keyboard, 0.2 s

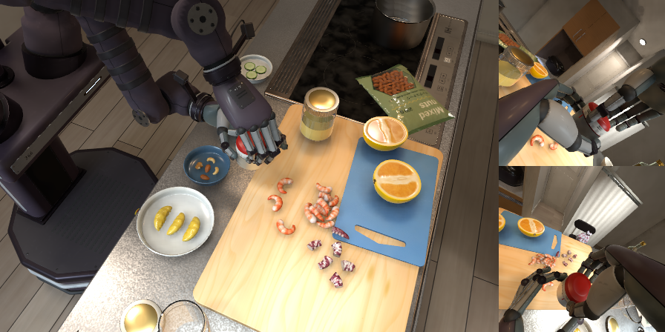R 9 629 491, 1 100 0, 69 -1 -72, 55, tips 15 8 140, 21 78 141, 4 78 140, -12 74 136, -27 76 121. L 9 660 496, 36 0 -93, -93 0 -36, 57, tips 18 -2 140, 22 -74 141, 4 -74 142, -13 -114 135, -29 -112 117. Camera 874, 0 82 57, 100 0 0

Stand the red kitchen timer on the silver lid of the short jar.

R> e2 x15 L> x15
